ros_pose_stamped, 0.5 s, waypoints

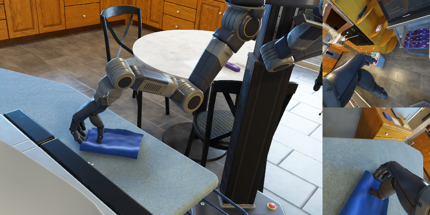R 320 -676 897, 1 12 -99, -13 -98 -12, 40, tips 15 19 124, 21 74 125, 4 75 125, -13 75 122, -27 77 109. L 424 -58 1133, 0 0 -100, -100 0 0, 96, tips 15 12 123, 21 -106 124, 4 -106 125, -13 -107 122, -28 -104 102. Camera 1153 -529 1479, -87 6 -48, 3 100 8
right_pose: {position: {x: 0.3204, y: -0.6761, z: 0.8970}, orientation: {x: -0.996, y: 0.067, z: -0.003, w: 0.061}}
right_gripper: {position: 0.0403}
right_thumb: {thumb_x: 0.0148, thumb_y: 0.0189, thumb_z: 0.1241}
right_index: {index_x: 0.0208, index_y: 0.0738, index_z: 0.1251}
right_middle: {middle_x: 0.0038, middle_y: 0.0746, middle_z: 0.1252}
right_ring: {ring_x: -0.0129, ring_y: 0.0749, ring_z: 0.1216}
right_little: {little_x: -0.0272, little_y: 0.0767, little_z: 0.1088}
left_pose: {position: {x: 0.4240, y: -0.0576, z: 1.1334}, orientation: {x: 0.708, y: -0.707, z: -0.001, w: 0.000}}
left_gripper: {position: 0.0960}
left_thumb: {thumb_x: 0.0151, thumb_y: 0.0120, thumb_z: 0.1231}
left_index: {index_x: 0.0211, index_y: -0.1057, index_z: 0.1242}
left_middle: {middle_x: 0.0040, middle_y: -0.1062, middle_z: 0.1253}
left_ring: {ring_x: -0.0125, ring_y: -0.1069, ring_z: 0.1215}
left_little: {little_x: -0.0281, little_y: -0.1044, little_z: 0.1022}

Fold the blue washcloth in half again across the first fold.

right_pose: {position: {x: 0.3202, y: -0.6756, z: 0.8946}, orientation: {x: -0.996, y: 0.067, z: -0.002, w: 0.064}}
right_gripper: {position: 0.0291}
right_thumb: {thumb_x: 0.0149, thumb_y: 0.0250, thumb_z: 0.1241}
right_index: {index_x: 0.0208, index_y: 0.0697, index_z: 0.1250}
right_middle: {middle_x: 0.0038, middle_y: 0.0666, middle_z: 0.1252}
right_ring: {ring_x: -0.0128, ring_y: 0.0668, ring_z: 0.1216}
right_little: {little_x: -0.0273, little_y: 0.0678, little_z: 0.1088}
left_pose: {position: {x: 0.4247, y: -0.0586, z: 1.1330}, orientation: {x: 0.708, y: -0.707, z: -0.001, w: 0.000}}
